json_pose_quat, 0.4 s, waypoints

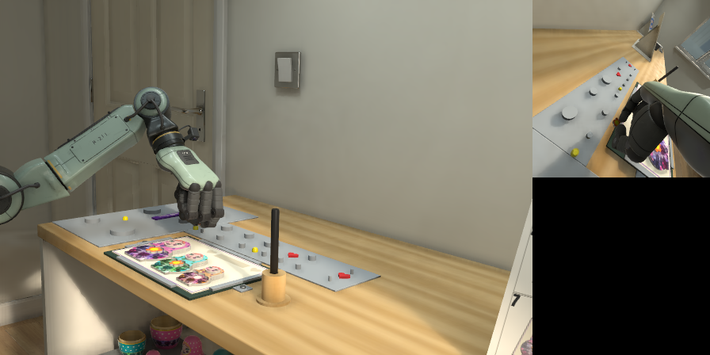R 507 -424 830, 0 0 -100, -25 -97 0, 0, tips 22 41 129, 25 67 131, 8 53 80, -13 50 71. Camera -414 -1090 1140, 86 48 -18, 49 -87 3
{"arm": {"position": [0.507, -0.424, 0.830], "rotation": [0.001, 0.992, -0.124, 0.001], "gripper": 0.000, "thumb": [0.022, 0.041, 0.129], "index": [0.025, 0.067, 0.131], "middle": [0.008, 0.053, 0.080], "ring": [-0.013, 0.050, 0.071]}}

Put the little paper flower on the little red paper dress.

{"arm": {"position": [0.383, -0.506, 0.832], "rotation": [0.003, 0.991, -0.132, 0.000], "thumb": [0.023, 0.045, 0.127], "index": [0.025, 0.064, 0.129], "middle": [0.008, 0.053, 0.081], "ring": [-0.013, 0.050, 0.072]}}
